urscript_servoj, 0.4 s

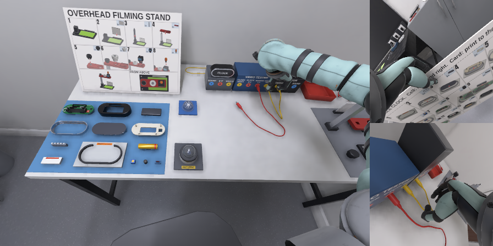R joints 66 74 -63 83 98 -124 163, 524 -502 874, -2 -4 -100, -11 -99 4, 12, tips 14 23 91, 14 57 91, 5 36 62. L joints -67 16 48 106 56 -47 56, -127 631 768, 0 -1 -100, 0 -100 1, 0, tips 13 -38 104, 19 -47 105, 2 -48 105. Torso joints 207. Base. Head -14 46. Camera 155 -20 1317, 54 -17 -82, -24 -97 4
servoj([1.1475, 1.2852, -1.1009, 1.4446, 1.7073, -2.1661, 2.8468]) # right
rq_move(218) # right
set_thumb([0.014, 0.023, 0.091]) # right
set_index([0.014, 0.057, 0.091]) # right
set_middle([0.005, 0.036, 0.062]) # right
servoj([-1.1642, 0.2715, 0.8292, 1.8565, 0.9703, -0.8164, 0.9692]) # left
rq_move(255) # left
set_thumb([0.013, -0.038, 0.104]) # left
set_index([0.019, -0.047, 0.105]) # left
set_middle([0.002, -0.048, 0.105]) # left
set_torso([0.207])
set_base([0.000, 0.000, 0.0000])
set_head([-0.2495, 0.7982])

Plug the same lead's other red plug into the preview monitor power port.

servoj([0.7784, 1.0639, -0.6959, 1.7813, 1.3469, -2.2417, 2.9222]) # right
set_middle([0.005, 0.037, 0.062]) # right
servoj([-1.1623, 0.2702, 0.8289, 1.8570, 0.9655, -0.8183, 0.9710]) # left
set_thumb([0.017, -0.063, 0.090]) # left
set_index([0.016, -0.030, 0.096]) # left
set_middle([0.003, -0.040, 0.101]) # left
set_torso([0.208])
set_base([0.000, 0.000, -0.0001])
